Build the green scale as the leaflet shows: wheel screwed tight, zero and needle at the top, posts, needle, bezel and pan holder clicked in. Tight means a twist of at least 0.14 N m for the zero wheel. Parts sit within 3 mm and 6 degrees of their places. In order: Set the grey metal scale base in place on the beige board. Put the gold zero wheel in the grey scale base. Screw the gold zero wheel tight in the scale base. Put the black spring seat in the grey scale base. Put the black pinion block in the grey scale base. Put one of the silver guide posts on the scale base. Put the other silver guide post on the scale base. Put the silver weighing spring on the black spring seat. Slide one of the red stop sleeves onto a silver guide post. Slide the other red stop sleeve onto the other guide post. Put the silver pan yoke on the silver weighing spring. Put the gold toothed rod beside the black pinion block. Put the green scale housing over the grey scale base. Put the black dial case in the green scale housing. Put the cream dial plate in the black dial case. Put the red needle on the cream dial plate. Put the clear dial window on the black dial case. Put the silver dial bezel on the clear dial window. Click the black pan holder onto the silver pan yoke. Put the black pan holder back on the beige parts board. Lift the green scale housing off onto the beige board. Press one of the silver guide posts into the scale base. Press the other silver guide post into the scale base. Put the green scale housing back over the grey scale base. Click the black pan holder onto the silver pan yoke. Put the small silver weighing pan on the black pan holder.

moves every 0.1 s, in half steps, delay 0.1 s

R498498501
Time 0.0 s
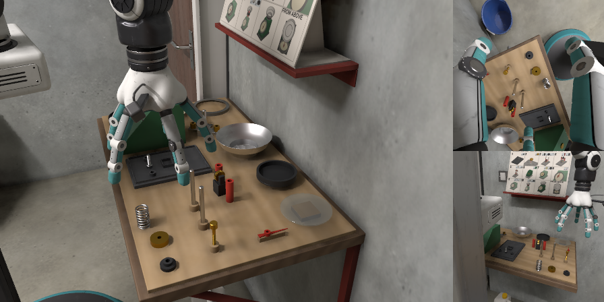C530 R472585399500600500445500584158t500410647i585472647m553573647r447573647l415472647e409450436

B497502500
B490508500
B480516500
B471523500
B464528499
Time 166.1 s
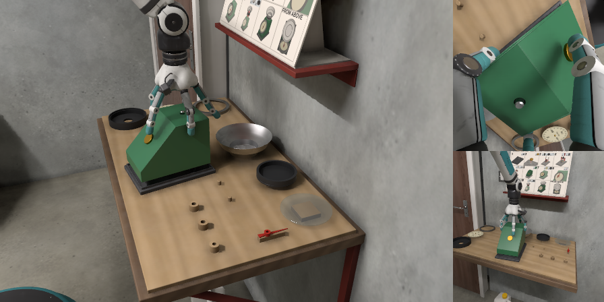C530 R469613492499600500452499588129t500424647i590471645m542557648r458558647l405469643e396481476

hold
R497498499
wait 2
R497498499
R497502499499500498500
R497506499
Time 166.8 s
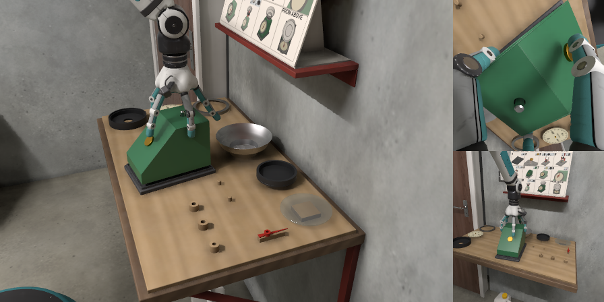C530 R469614492499600500452499588129t500424647i590471645m542557648r457557647l405469643e396481476

R497508499
R498508501
R498508501
R497504499
hold
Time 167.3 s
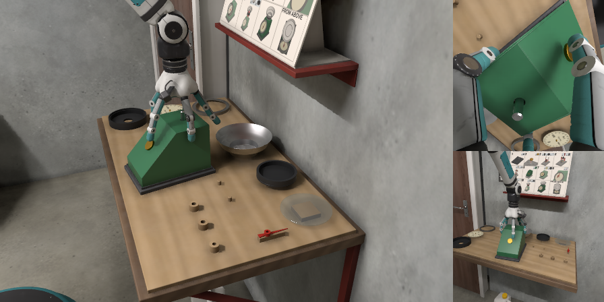C530 R469617492500600500452500588129t500424647i590471645m542557648r457557647l405469643e397483477

hold
R499502498t500518501m502487500r497487500l497499499
Rt500499500m500500501r501500500l499500500
Rm501500500r499500500
Rm501500500r499500500l502501501
Rt500500501m501500500r499500500
Ri502500499m501501500r498501500l501500500
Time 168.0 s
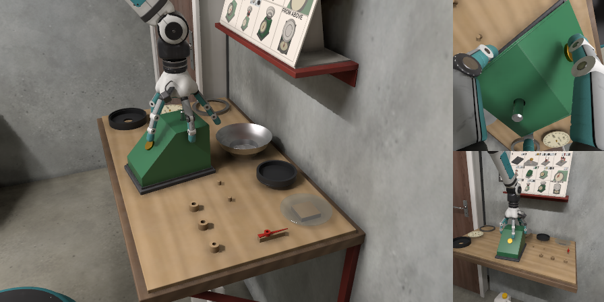C530 R469618492500600500452500588133t500421646i590471645m542559648r457559647l405469643e397483477

Rt500496500i505498497m505505500r495505500l495498497
R497494499t500492500i513496492m508510500r492510500l489496493
R497474499i515495491m507509499l488496491
R498450501t500496500i515495490r497505500l490497492
R492446506t500500499i511496491r500501500
R482454518500502500500t500501500
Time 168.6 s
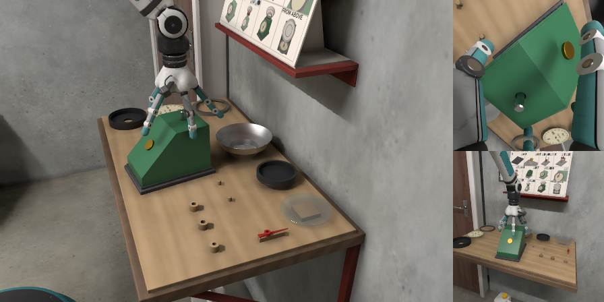C530 R469612492500600500452500588156t500413647i606466636m551569647r449570647l397466637e395480476

R468452540500504500500i504499496
R454442561500504500500l496499497
R445438569500506500500i504499496
R443438570498508501500l496499497
R443438570499508503500l496498496
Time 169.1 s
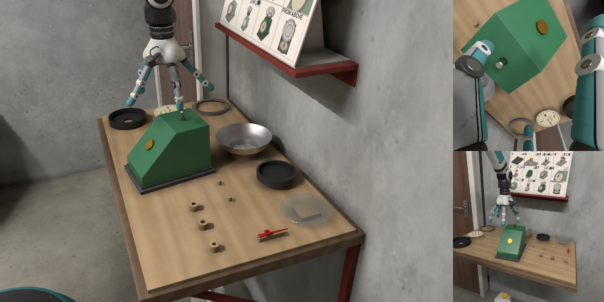C530 R461600502501600500455500589156t500414647i609465633m551570647r449569647l392465634e385469481

R443438570501508502500
R445438569500510500500i506498494l497499497
R446438571500514500500
R443438570501518502500
R445438569503522501500i504499496l497499497
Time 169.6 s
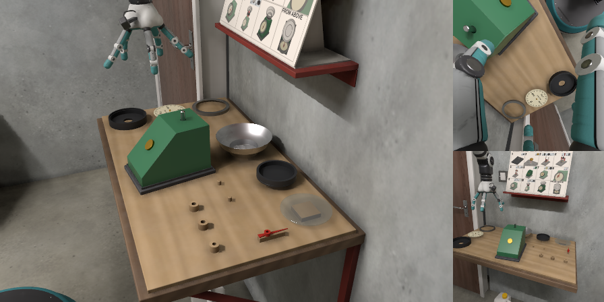C530 R445582524501600499465501594156t500414647i609464632m551570647r449569647l389464631e371459486

R446440567503522501500
R447442564501520502500
R459454552501514502500
R470468535501508502500
R486482516
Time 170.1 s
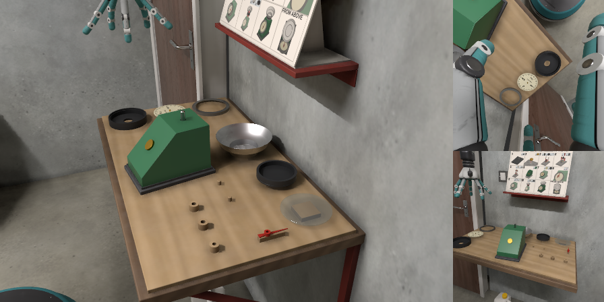C530 R431567542500600500483501598156t500414647i610464632m551570647r449569647l389464631e360454489

hold
hold
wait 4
R500498496
hold
hold
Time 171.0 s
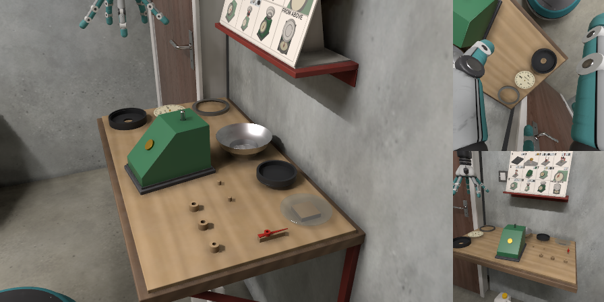C530 R429565545500600500484500599156t500414647i610464632m551570647r449569647l389464631e359453489

hold
R498500496
R498506496e501508502
R500516496e501518502
R500524496e500528500
R501532497e500536500
R499538498e501542502
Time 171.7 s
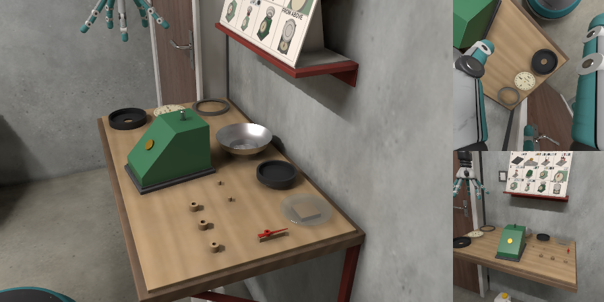C530 R429568545500600500484500599156t500414647i610464632m551570647r449569647l389464631e359457489

R498546496e502544504
R498550496e504544503
R498548496e504544503
R501540497e501542502
R501538497e500542500
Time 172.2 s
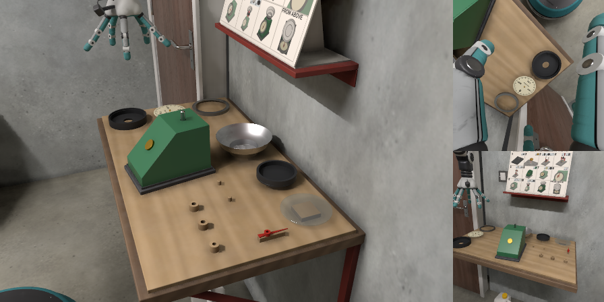C530 R429581545500600500484500599156t500414647i610464632m551570647r449569647l389464631e360468489

R498538496e500542500
R498538496e500542500
R499538498e500542500
R501540497e501542502
R500540496e501542502
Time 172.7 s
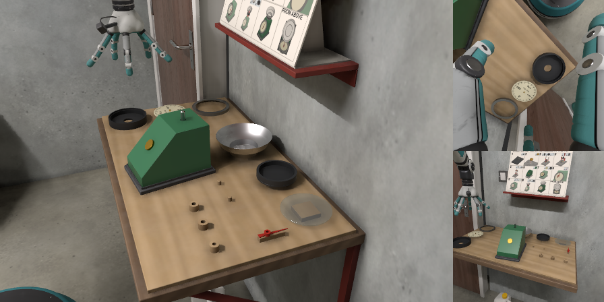C530 R429592545500600500484500599156t500414647i610464632m551570647r449569647l389464631e359480489

R498536496e500540500
R499536498e500540500
R499538498e501542502
R501540497e500542500
R498540496e500542500
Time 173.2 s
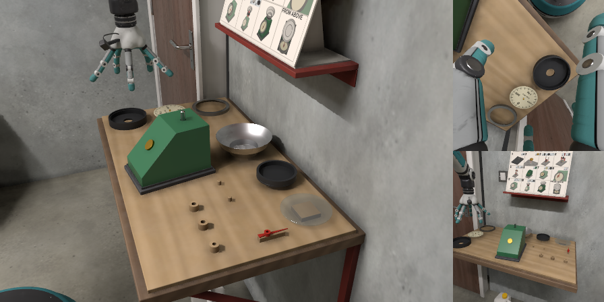C530 R429603545500600500484500599156t500414647i610464632m551570647r449569647l389464631e359491489

R498540496e500542500
R499540498e501542502
R501536497e500540500
R501536497e500540500
R498538496e500542500
